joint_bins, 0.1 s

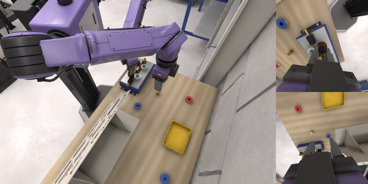R joints 151 40 32 99 -21 -93 80, 499 -272 1063, 0 0 -100, -36 -93 0, 51. L joints 107 0 76 101 79 87 106, 340 -105 918, 0 0 -100, -56 83 0, 26. Torso joints 721. Base. Camera 461 -618 1549, -9 51 -85, 99 13 -2

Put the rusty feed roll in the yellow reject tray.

128 128 128 128 128 128 128 138 126 128 130 128 125 131 170 0 128 128 128 128
